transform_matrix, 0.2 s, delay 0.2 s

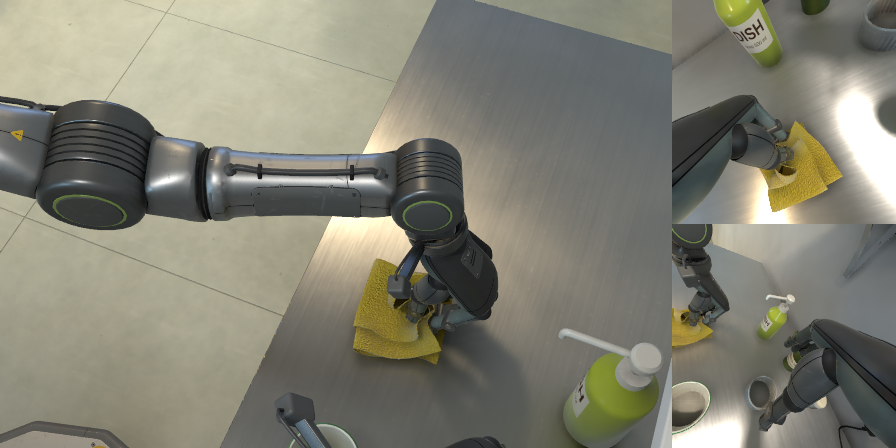R 645 -296 219, 0 0 -100, 100 0 0, 114, tips 18 -13 147, 25 124 148, 5 125 149, -15 125 145, -33 123 122. L 745 -59 33, -36 19 -92, -72 57 40, 0, tips 18 -49 149, 28 -62 150, 5 -61 149, -15 -57 144, -33 -60 130. Camera 526 -393 965, 16 47 -87, 93 -38 -3
right matrix: 0.001 1.000 -0.002 0.645 1.000 -0.001 0.000 -0.296 0.000 -0.002 -1.000 0.219; gripper: 0.114; thumb: 0.018 -0.013 0.147; index: 0.025 0.124 0.148; middle: 0.005 0.125 0.149; ring: -0.015 0.125 0.145; little: -0.033 0.123 0.122
left matrix: -0.600 -0.717 -0.356 0.745 -0.797 0.573 0.188 -0.059 0.069 0.396 -0.915 0.033; gripper: 0.000; thumb: 0.018 -0.049 0.149; index: 0.028 -0.062 0.150; middle: 0.005 -0.061 0.149; ring: -0.015 -0.057 0.144; little: -0.033 -0.060 0.130

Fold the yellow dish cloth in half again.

right matrix: 0.001 1.000 -0.001 0.645 1.000 -0.001 -0.001 -0.296 -0.001 -0.001 -1.000 0.219
left matrix: -0.601 -0.718 -0.352 0.745 -0.796 0.576 0.184 -0.060 0.071 0.391 -0.918 0.030; thumb: 0.020 -0.073 0.139; index: 0.024 -0.047 0.144; middle: 0.005 -0.056 0.146
